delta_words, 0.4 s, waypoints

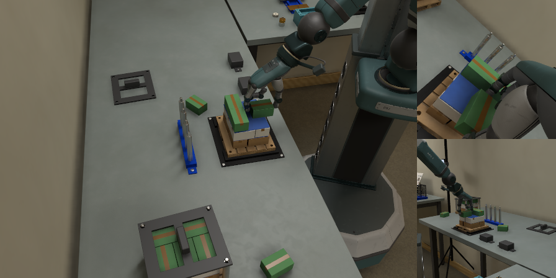R 141 655 748, -1 100 -6, -98 -2 -19, 43, tips 15 7 124, 15 87 125, 7 43 74. Base. Camera 769, 0 72 69, 100 1 0

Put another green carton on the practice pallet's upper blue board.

R left 2 up 13 tipnear 3 tipleft 10 open 1t500500500i500499500m500500500 B500500500
